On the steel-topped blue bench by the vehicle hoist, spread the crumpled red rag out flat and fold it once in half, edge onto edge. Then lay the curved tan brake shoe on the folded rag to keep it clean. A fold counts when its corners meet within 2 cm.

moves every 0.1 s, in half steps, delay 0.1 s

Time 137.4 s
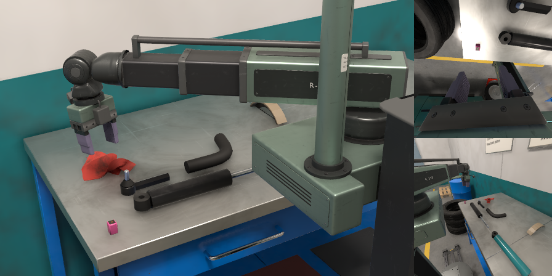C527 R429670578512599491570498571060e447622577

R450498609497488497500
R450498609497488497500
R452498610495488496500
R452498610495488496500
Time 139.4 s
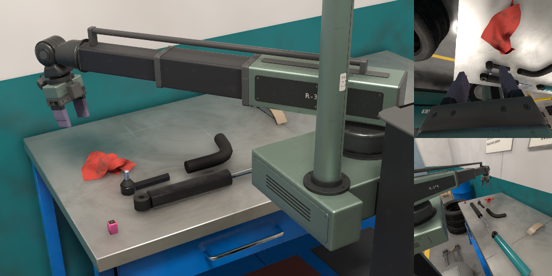C527 R406680628519597487555500583060e419632624

R500556500e500542500
R500554500e500542500
R500556500e500544500
R500554500e500542500
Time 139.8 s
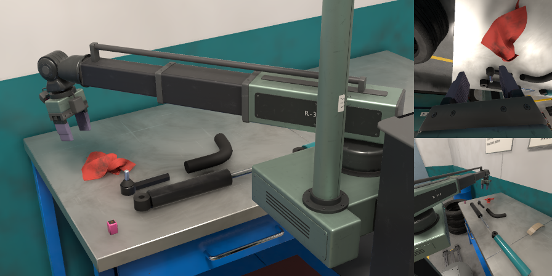C527 R406690628519597487555500583060e419642624

R500556500e500542500
R500554500e500542500
R500554500e500544500
R500546500e497542501
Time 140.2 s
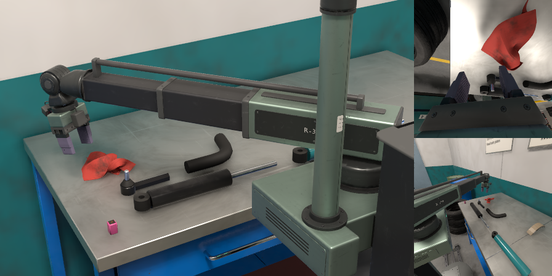C527 R406700628519597487555500583060e419652624

R500534500e497536503
R500518500e499518502
hold
R500498500
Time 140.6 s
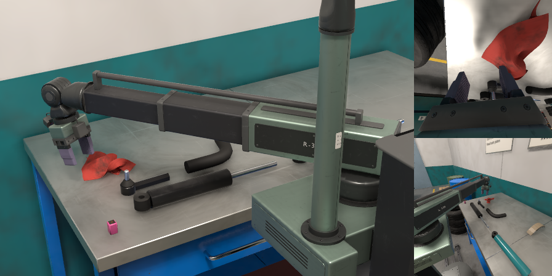C527 R406707628520597487555500583060e418660624

hold
hold
R506504502506500511500
R511508504514500523500
R517506505517500526500
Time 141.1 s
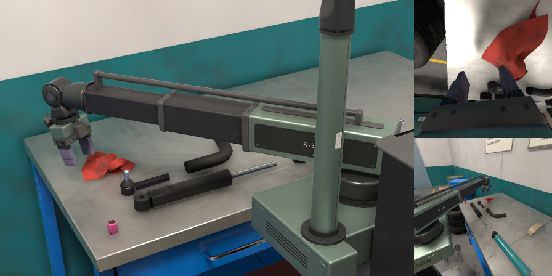C527 R406707628517598488555500583060e420660623

R516504504518500525500
R507502503511500515500
R502500501
hold
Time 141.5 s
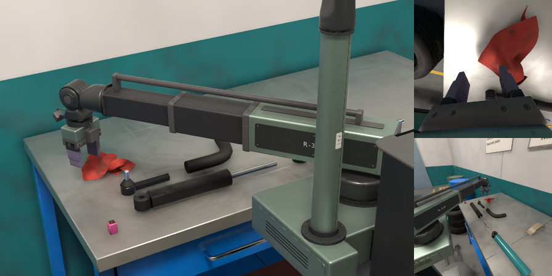C527 R409708629500600500555500583060e431660618

hold
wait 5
R500502500
hold
R500504500
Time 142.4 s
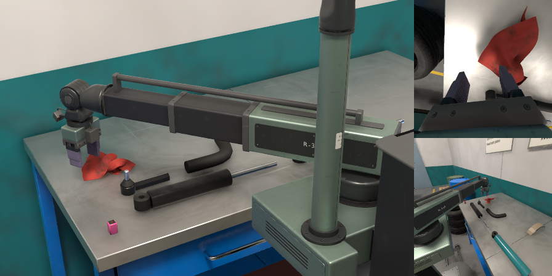C527 R409709629500600500555500583060e431660619

R500504500
R500504500
R500504500
R500506500
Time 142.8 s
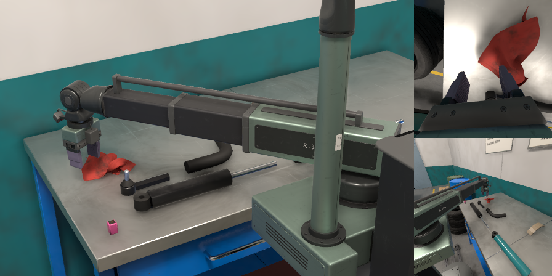C527 R409709629500600500555500583060e431661619

R500508500
R500506500
R500506500
R500508500
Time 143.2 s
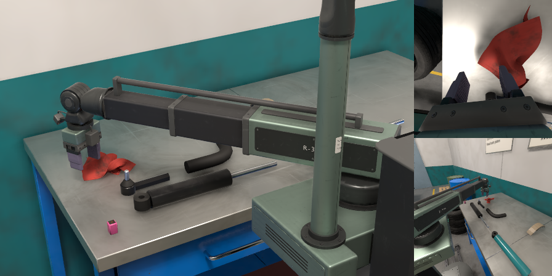C527 R409711629500600500555500583060e431662619

R500508500
R500508500
R500508500
R500510500
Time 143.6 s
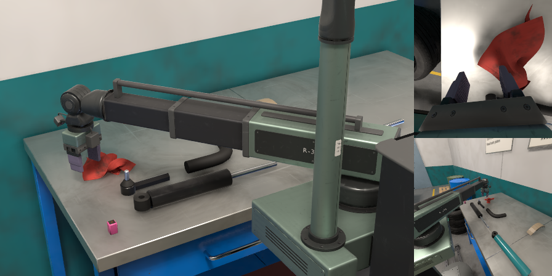C527 R409712629500600500555500583060e431664619

R500510500
R500510500
R500510500
R500510500
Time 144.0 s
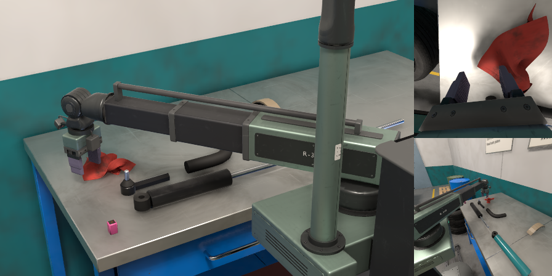C527 R409715629500600500555500583060e431666619

R500510500
R500510500
R500512500
R500512500
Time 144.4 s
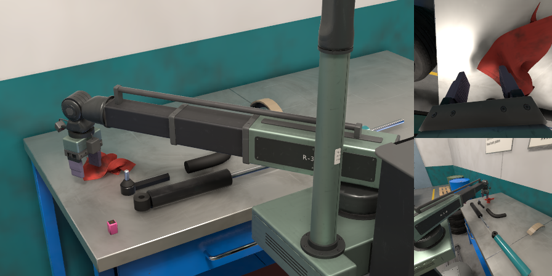C527 R409717629500600500555500583060e431668619

R500510500
R500510500
R500510500
R500510500
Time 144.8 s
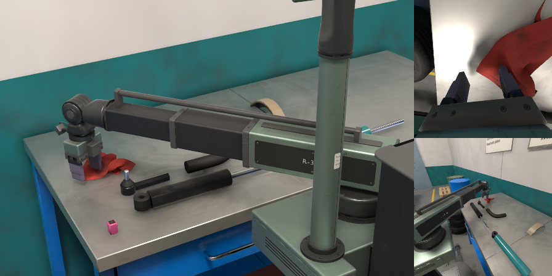C527 R409719629500600500555500583060e431671619

R500510500
R500510500
R500510500
R500510500
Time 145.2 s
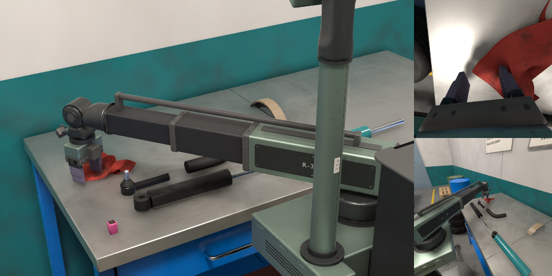C527 R409722629500600500555500583060e431673619

R500510500
R500508500
R500508500
R500508500
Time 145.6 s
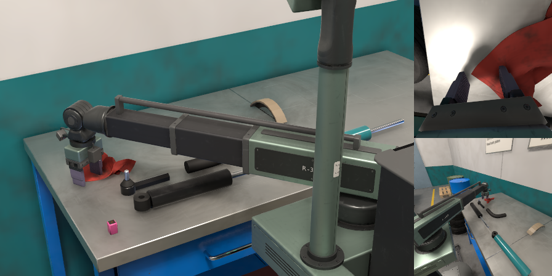C527 R409724629500600500555500583060e431675619

R500500500e502498501
hold
hold
hold
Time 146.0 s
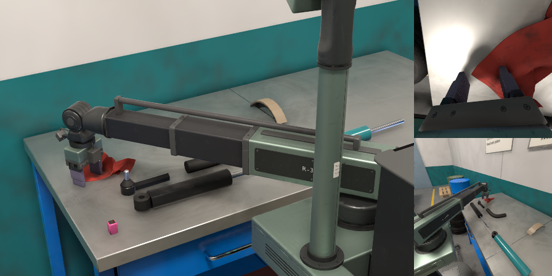C527 R409724629501600501555499583060e431675618

hold
hold
hold
R498500499498500499490
R498500499500502500480
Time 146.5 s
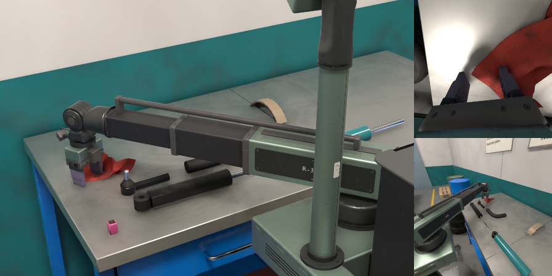C527 R409724629501600500555500583060e431675618

R500500500499500502500
R500500500497498501473
R498500499498500499500
R498500499500502500490
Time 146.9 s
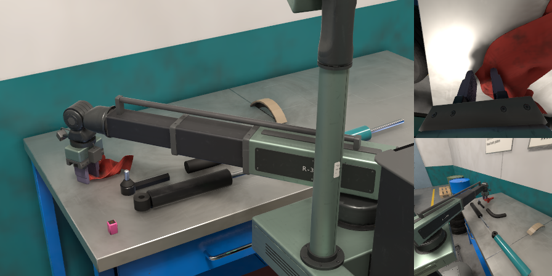C527 R409724629500600500555500583030e431675618

hold
R500500500499498502490
hold
R498500499498500499495
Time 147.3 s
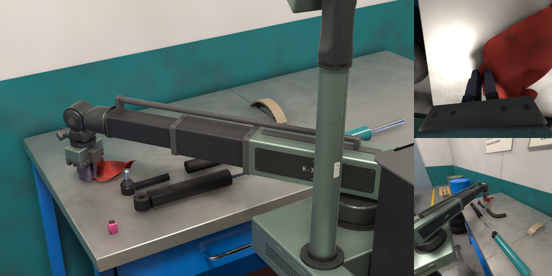C527 R409724629500600500555500584010e431675618

R498500499498502499495
R500500500500500500500
hold
hold
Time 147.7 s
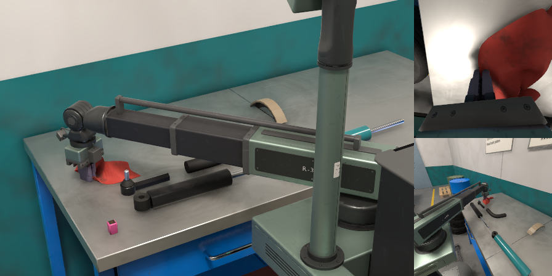C527 R409724629500600500555500583003e431675619

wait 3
R503498503480504513500
R505492504461510527500
R506484507458512530500
R504476506459512531500
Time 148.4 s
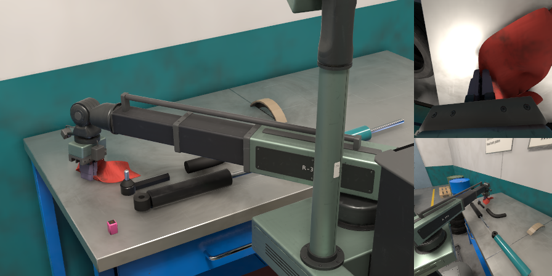C527 R409723630490599486557517580003e436675625

R506468507459512531500
R509462506461510532500
R509454506463512533500
R510448508463512533500
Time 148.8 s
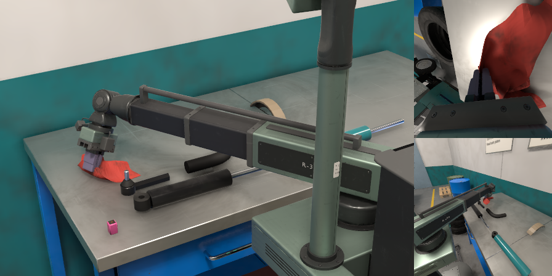C527 R411717631466585460555552565003e448675636

R512442513465512533500
R514438514464514535500
R517432516466516536500
R521430517468516537500
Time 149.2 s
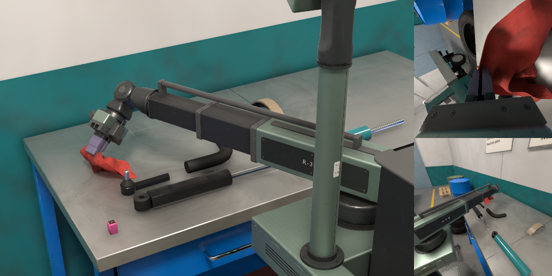C527 R413705633443561445544579542003e460675644

R524426520468516537500
R527424524470516537500
R532422528471518540500
R537420532473518541500
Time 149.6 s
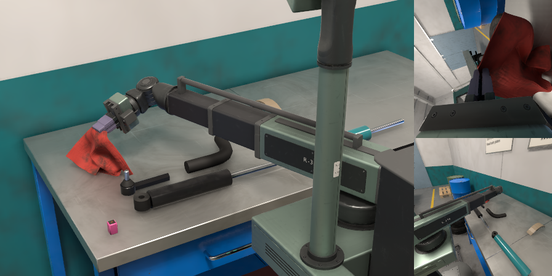C527 R418689638424530442524596518003e473675649

R547420543473520541500
R560422554475520540500
R573430566481518536500
R582440574485516531500
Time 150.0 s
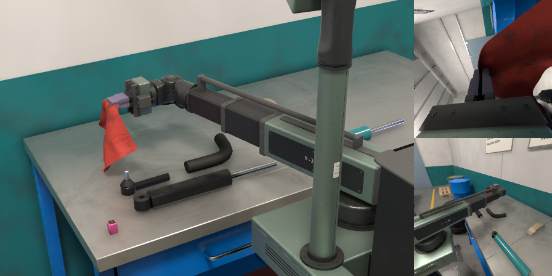C527 R429673647413495452496600497003e487675652

R589454579488514523500
R591468580491512518500
R592478582495510513500
R594484583496508511500
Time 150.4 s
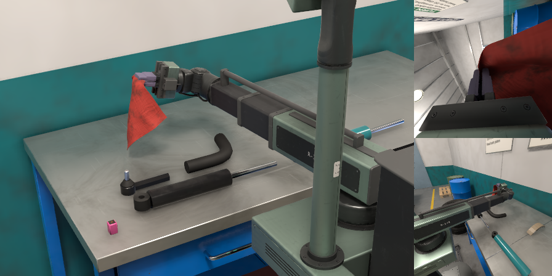C527 R447663664411476463478597490003e504675661

R594488583497506507500
R592490582498506506500
R592490582498506506500
R594492583498506506500
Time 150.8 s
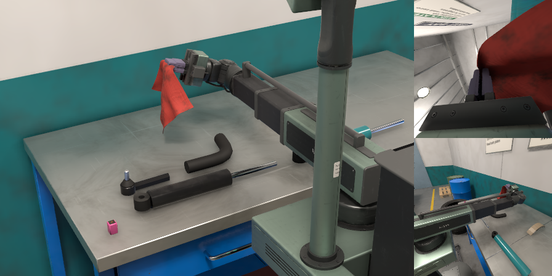C527 R468660683410470468471595489003e521675675

R593494585499506504500
R576494574499506504500
R488496530
R426498490
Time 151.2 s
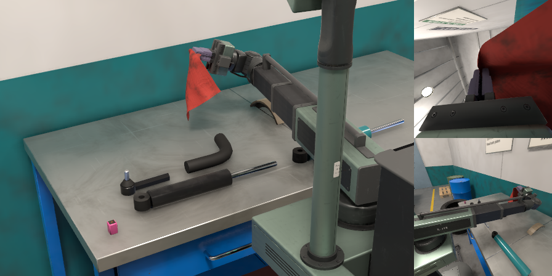C527 R487658700410466473468594490003e537675689

R542500513
R674500550
R542500513
R354502456
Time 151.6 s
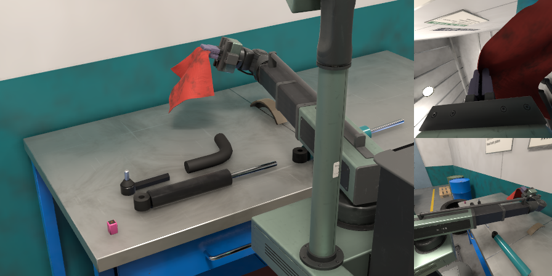C527 R498658705410466473467594489003e546675693

R460500486
R659498545
R605500529
R442502483
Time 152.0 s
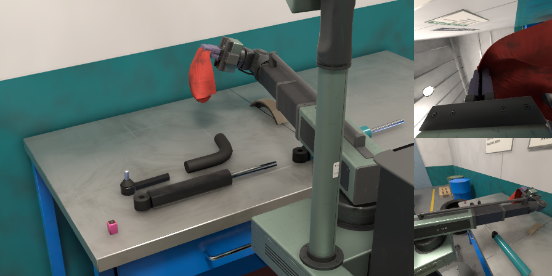C527 R499658705410466473467594489003e547675694

R415500475
R473500491
hold
hold
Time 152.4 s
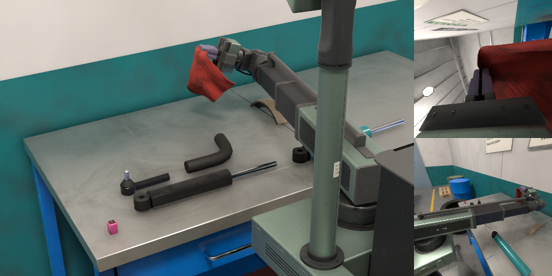C527 R490658703410466473468594490003e540675691

hold
hold
hold
hold
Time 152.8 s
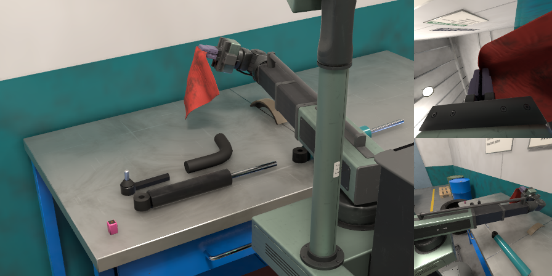C527 R490658703410466473468594490003e540675691

hold
hold
hold
hold
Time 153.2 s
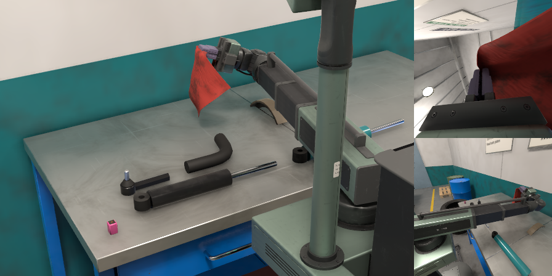C527 R490658703410466473468594490003e540675691

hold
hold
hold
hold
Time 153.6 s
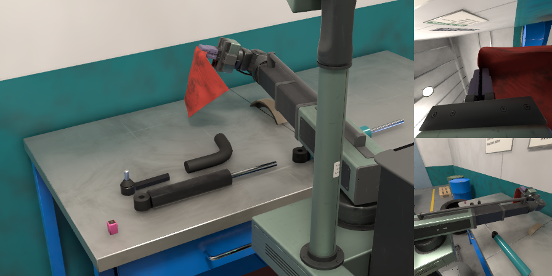C527 R490658703410466473468594489003e540675691

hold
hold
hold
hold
